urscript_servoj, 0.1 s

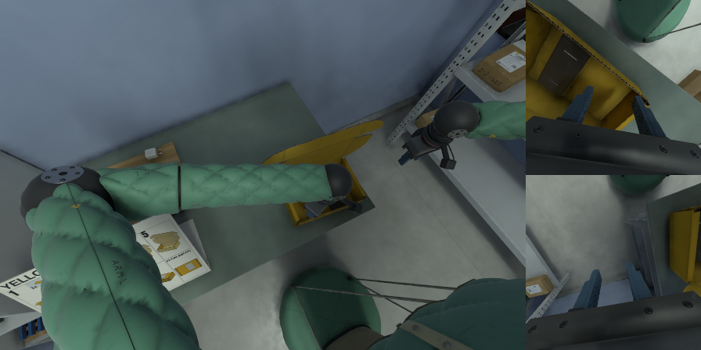R joints 3 70 -37 133 -129 81 -119, 432 -371 951, 0 0 -100, 13 99 0, 40. L joints 73 23 -117 122 57 -72 -51, 440 -38 916, 0 0 -100, -33 94 0, 62. Torso joints 915. Base. Camera 323 188 1655, 36 -15 -92, -46 -89 -3
servoj([0.0454, 1.2271, -0.6465, 2.3290, -2.2442, 1.4139, -2.0743]) # right
rq_move(163) # right
servoj([1.2737, 0.3945, -2.0405, 2.1370, 0.9890, -1.2598, -0.8961]) # left
rq_move(111) # left
set_torso([0.915])
set_base([0.000, 0.000, 0.0000])

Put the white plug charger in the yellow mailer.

servoj([0.0461, 1.2283, -0.6457, 2.3303, -2.2425, 1.4151, -2.0739]) # right
servoj([1.2620, 0.4746, -2.0328, 2.1782, 0.9654, -1.2693, -0.7778]) # left
set_torso([0.914])
set_base([0.000, 0.000, 0.0001])
